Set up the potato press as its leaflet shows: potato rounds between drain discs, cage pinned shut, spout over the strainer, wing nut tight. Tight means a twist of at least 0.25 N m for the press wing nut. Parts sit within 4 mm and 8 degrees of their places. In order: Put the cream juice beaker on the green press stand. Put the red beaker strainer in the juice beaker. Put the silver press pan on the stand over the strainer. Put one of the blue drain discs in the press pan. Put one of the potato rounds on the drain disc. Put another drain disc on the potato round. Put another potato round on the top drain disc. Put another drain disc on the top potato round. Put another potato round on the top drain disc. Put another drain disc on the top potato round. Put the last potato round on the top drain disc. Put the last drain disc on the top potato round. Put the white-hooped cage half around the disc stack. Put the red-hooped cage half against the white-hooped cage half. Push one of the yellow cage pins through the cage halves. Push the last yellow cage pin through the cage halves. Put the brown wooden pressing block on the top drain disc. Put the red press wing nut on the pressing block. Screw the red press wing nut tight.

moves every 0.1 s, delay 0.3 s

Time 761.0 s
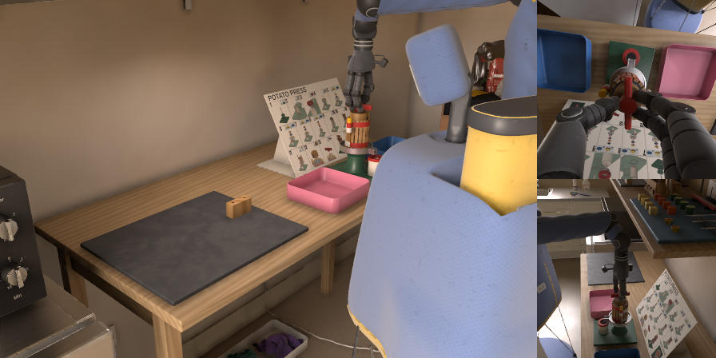C522 R570601669500600500434500425017t500480677i515519678m485519678e674508628

R499500498500520500500
R499500498500520500500e502505505
R499500498500520500500e502503503
R499500498500520500500e500496495
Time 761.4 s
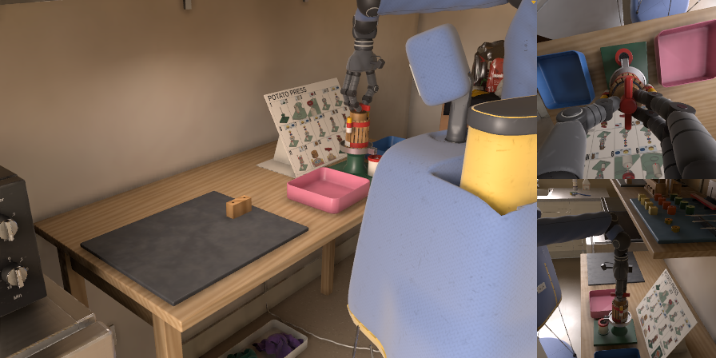C522 R570601669500600500416500446017t500480677i515519678m485519678e675509630

R499500499500520500500e500494493
R498500499500519500500e500499498
R498500499500519500500e502504504
R498500499500520500500e503506506
